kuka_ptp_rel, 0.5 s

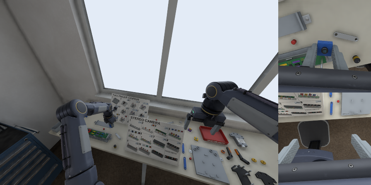R joints -14 8 5 91 -20 88 20, 400 -197 428, 0 0 -100, 0 -100 0, 110. L joints 27 47 7 78 -31 52 -26, 528 398 109, 0 0 -100, -39 -92 0, 29. Torso joints 596. Base. Camera 59 22 830, 81 20 -55, 24 -97 0

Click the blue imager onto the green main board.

R: PTP_REL {A1 0.02, A2 0.09, A3 -0.01, A4 -0.08, A5 0.00, A6 0.00, A7 -0.03}
L: PTP_REL {A1 6.56, A2 -6.52, A3 -3.98, A4 6.00, A5 4.65, A6 -3.84, A7 7.56}
L: GRIP(0.4)
